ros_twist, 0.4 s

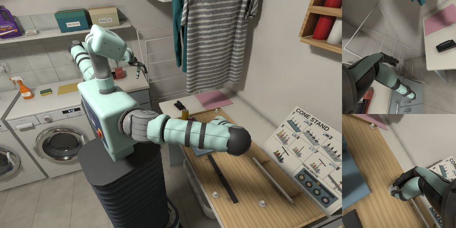R 470 -278 111, 0 0 -100, 100 2 0, 8, tips 13 27 104, 20 47 105, 5 49 105. L 382 442 290, 0 0 -100, -94 -34 0, 81, tips 13 10 103, 18 -89 104, 3 -90 105. Base. Camera -172 -702 861, 45 66 -60, 80 -60 -6

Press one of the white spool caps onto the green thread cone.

right_twist: {linear: {x: -0.057, y: 0.185, z: 0.102}, angular: {x: 0.00, y: 0.00, z: 0.00}}
right_gripper: {position: 0.000}
right_thumb: {thumb_x: 0.000, thumb_y: 0.000, thumb_z: 0.000}
right_index: {index_x: 0.000, index_y: 0.000, index_z: 0.000}
right_middle: {middle_x: 0.000, middle_y: 0.000, middle_z: 0.000}
left_twist: {linear: {x: 0.000, y: 0.000, z: 0.000}, angular: {x: 0.00, y: 0.00, z: 0.00}}
left_gripper: {position: 0.081}
left_thumb: {thumb_x: 0.000, thumb_y: 0.000, thumb_z: 0.000}
left_index: {index_x: 0.000, index_y: 0.000, index_z: 0.000}
left_middle: {middle_x: 0.000, middle_y: 0.000, middle_z: 0.000}
cmd_vel: {linear: {x: 0.000, y: 0.000}, angular: {z: 0.000}}
